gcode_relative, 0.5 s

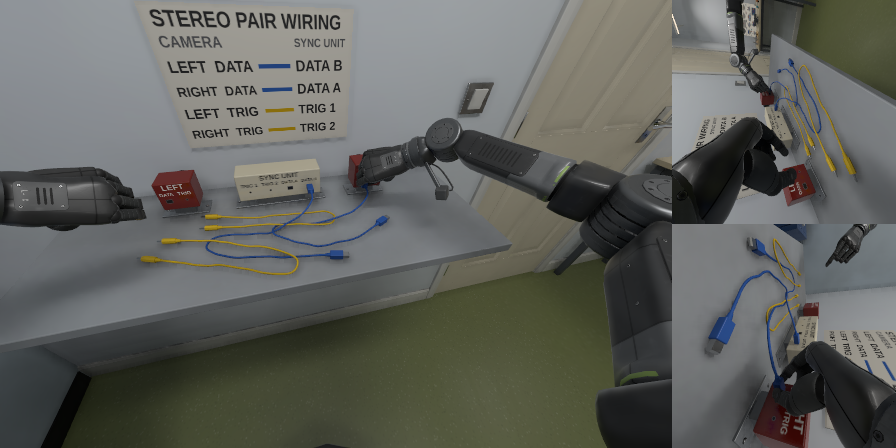R 654 -243 56, 68 10 -73, -11 99 4, 2, tips 16 35 124, 16 60 126, 7 45 63, -10 43 56, -22 42 51. L 513 234 133, 71 0 -71, -1 100 -1, 10, tips 15 -29 124, 15 -65 125, 6 -44 74, -10 -40 66, -22 -39 60. Base. Camera 128 -22 396, 73 -20 -65, -24 -97 2

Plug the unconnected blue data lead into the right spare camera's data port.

T1 G91 G1 X2.3 Y-2.5 Z-0.1 A0.0 B0.0 C0.0 S0.0
T1 M100 (thumb) 1.0 4.2 -3.0
T1 M100 (index) 1.2 -5.1 -4.0
T2 G91 G1 X-0.3 Y0.2 Z0.1 A0.0 B0.0 C0.0 S10.8
